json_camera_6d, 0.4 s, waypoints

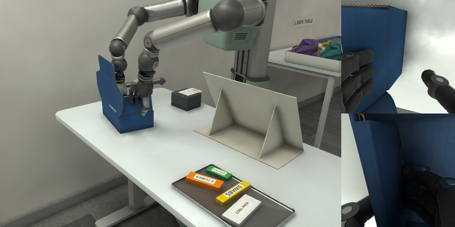R -266 -31 1591, -10 86 51, 46 49 -74, 4, tips 0 -11 143, 23 11 145, 0 11 145, -23 11 144. L -128 -32 1313, -20 70 68, 41 69 -59, 61, tips 0 40 145, 23 -39 146, 0 -39 146, -23 -39 147. Base. Camera 1361, 2 -92 -38
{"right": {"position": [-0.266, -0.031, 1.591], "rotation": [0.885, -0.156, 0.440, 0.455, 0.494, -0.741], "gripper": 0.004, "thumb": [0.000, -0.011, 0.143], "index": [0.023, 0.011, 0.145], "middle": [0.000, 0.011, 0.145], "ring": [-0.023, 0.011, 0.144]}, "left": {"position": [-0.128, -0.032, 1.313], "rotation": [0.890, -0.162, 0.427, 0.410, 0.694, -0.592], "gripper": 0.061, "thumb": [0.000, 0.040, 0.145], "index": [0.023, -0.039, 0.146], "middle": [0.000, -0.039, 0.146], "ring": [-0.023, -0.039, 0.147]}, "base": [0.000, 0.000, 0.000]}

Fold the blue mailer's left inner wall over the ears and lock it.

{"right": {"position": [-0.265, -0.023, 1.596], "rotation": [0.885, -0.160, 0.438, 0.455, 0.496, -0.739], "gripper": 0.000, "thumb": [0.000, 0.008, 0.134], "index": [0.023, 0.003, 0.142], "middle": [0.000, 0.003, 0.142], "ring": [-0.023, 0.005, 0.142]}, "left": {"position": [-0.135, -0.040, 1.329], "rotation": [0.890, -0.163, 0.426, 0.411, 0.693, -0.593], "gripper": 0.062, "thumb": [0.000, 0.041, 0.145], "index": [0.023, -0.039, 0.147], "middle": [0.000, -0.038, 0.147], "ring": [-0.023, -0.039, 0.146]}, "base": [0.000, 0.000, 0.000]}
